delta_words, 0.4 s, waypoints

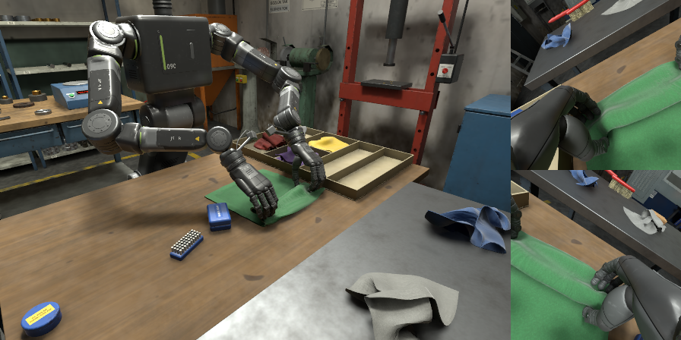R 16 446 717, 16 98 8, 71 -6 -70, 38, tips 15 21 124, 21 73 125, 4 74 125, -13 74 122, -28 76 110. L 150 448 846, -8 98 -17, -71 6 70, 38, tips 15 -20 124, 21 -74 125, 4 -74 125, -13 -75 122, -28 -76 110. Base. Camera 1272, -1 42 91, 100 2 0

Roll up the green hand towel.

R down 4 near 1 tipaway 0 close 7t500508499i499496500m500498500r500494500l500494500 L down 4 near 1 tipaway 0 close 8t501491499i500505499m500503499r500506500l501506500
